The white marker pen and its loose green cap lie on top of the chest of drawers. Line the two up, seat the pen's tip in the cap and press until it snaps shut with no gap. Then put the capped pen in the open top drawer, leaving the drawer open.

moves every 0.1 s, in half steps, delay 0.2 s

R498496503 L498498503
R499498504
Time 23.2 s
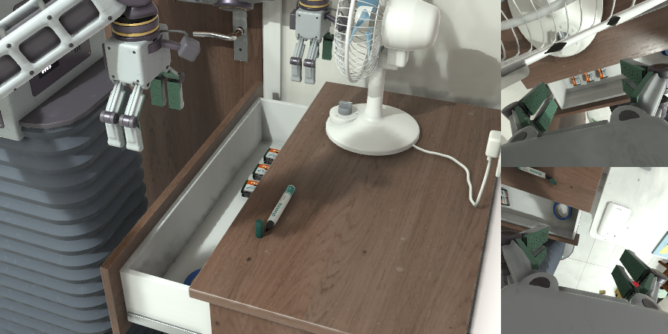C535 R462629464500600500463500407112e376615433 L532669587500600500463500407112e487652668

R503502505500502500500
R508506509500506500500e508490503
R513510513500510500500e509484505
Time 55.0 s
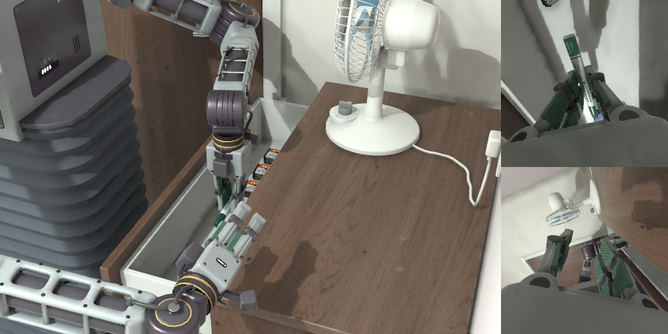C535 R494676461538500593447582522050e376659438 L486726545500600500593500463015e487666646

hold
hold
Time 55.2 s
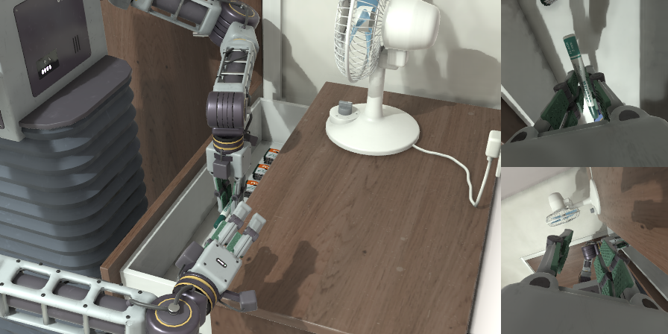C535 R494676461538500593447582522050e376659438 L487727545500600500593500463015e487667646

hold
L500496503
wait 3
L499502502
L499506502
L499514502
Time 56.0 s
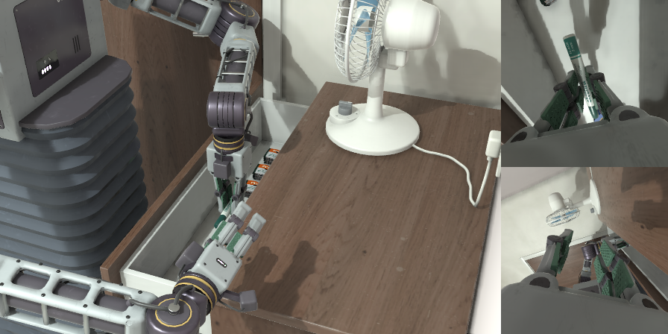C535 R494676461538500593447582522050e376659438 L487727545500600500593500463015e487666646

L499520502
L499524502
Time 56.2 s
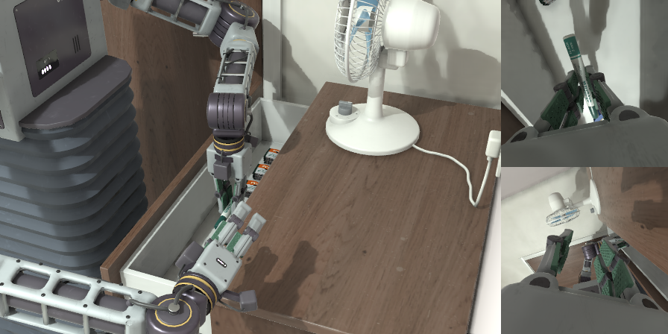C535 R494676461538500593447582522050e376659438 L487728545500600500593500463015e487667646

L499526502e498504493
L499528502
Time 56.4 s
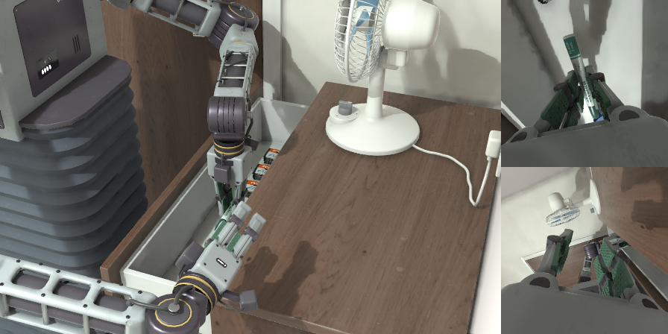C535 R494676461538500593447582522050e376659438 L487730545500600500593500463015e486668646

L499528502
L498528503
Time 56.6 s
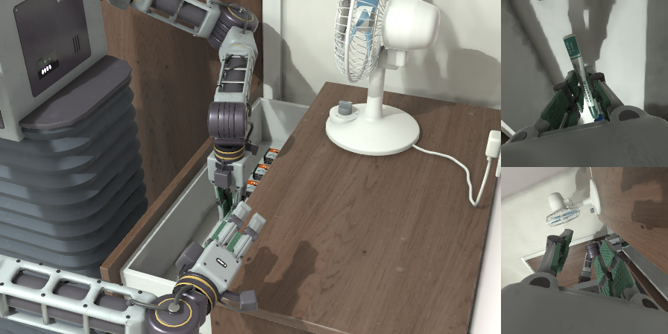C535 R494676461538500593447582522050e376659438 L487733545500600500593501463015e486668645

L498524503
L498520503
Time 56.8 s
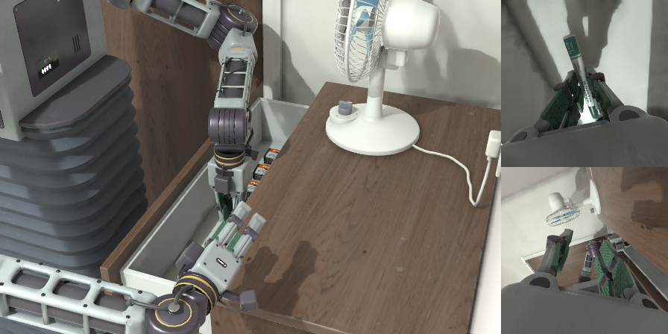C535 R494676461538500593447582522050e376659438 L487737545500600500593500463015e485669645

L498518503
L498516503
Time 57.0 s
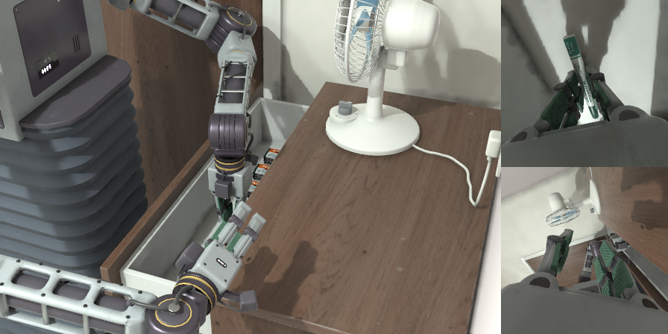C535 R494676461538500593447582522050e376659438 L487740545500600500593500463015e485671645

L499512502
L499508502
